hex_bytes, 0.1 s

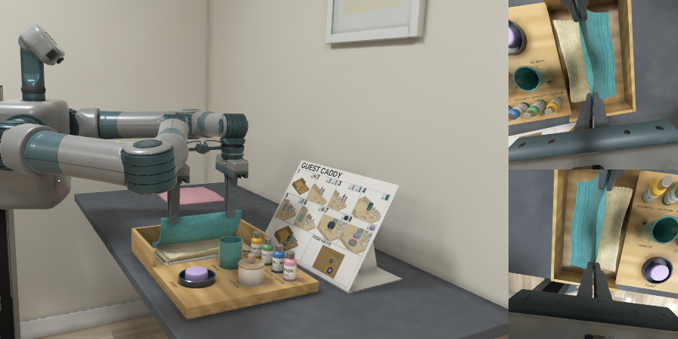R -217 395 1335, -2 100 5, 47 5 -88, 4. L -62 394 1418, -2 100 5, -47 -5 88, 4. Base. Camera 1324, 1 18 98, 100 -3 0

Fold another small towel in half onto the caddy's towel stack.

80084B83F82C8007FCFFF8007BC83C7DC8037FEFFF800800800
